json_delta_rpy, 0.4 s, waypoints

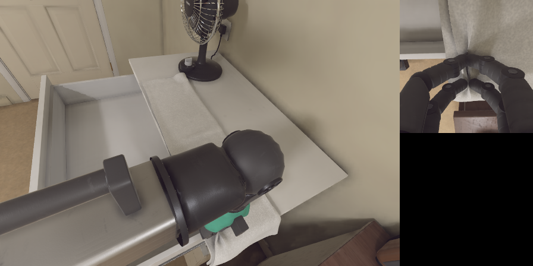R 80 -727 186, 0 0 -100, 0 -100 0, 0, tips 19 -3 146, 18 6 147, -18 10 148, -18 -6 148. Camera 13 -608 602, 55 -37 -75, -43 -89 12

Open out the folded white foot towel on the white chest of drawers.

{"arm": {"position": {"x": 0.0, "y": 0.1, "z": 36.9}, "thumb": {"thumb_x": -0.1, "thumb_y": 8.6, "thumb_z": -3.6}, "index": {"index_x": 0.0, "index_y": -14.5, "index_z": -6.8}, "middle": {"middle_x": 0.0, "middle_y": -17.6, "middle_z": -7.6}, "ring": {"ring_x": 0.0, "ring_y": 18.8, "ring_z": -8.6}}}
